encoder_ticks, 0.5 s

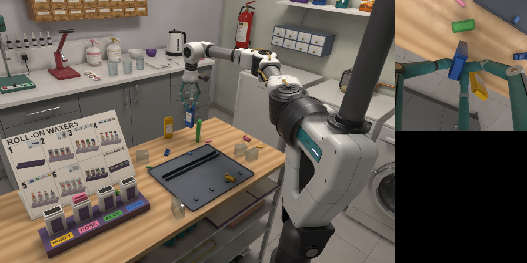R joints 79 102 -83 56 -86 87 101, 247 -826 183, 0 0 -100, 84 55 0, 12, tips 0 -21 198, 8 5 197, 0 6 198. Torso joints 437. Base. Camera 395 517 811, -13 -86 -49, -99 12 6
2943,3213,1108,2689,1070,3042,3197,12,0,-21,198,8,5,197,0,6,198,437,0,0,2048

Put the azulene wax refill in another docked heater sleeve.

2950,3218,1245,2847,1010,3167,3279,13,0,1,191,-11,-7,188,18,-16,186,438,0,0,2048
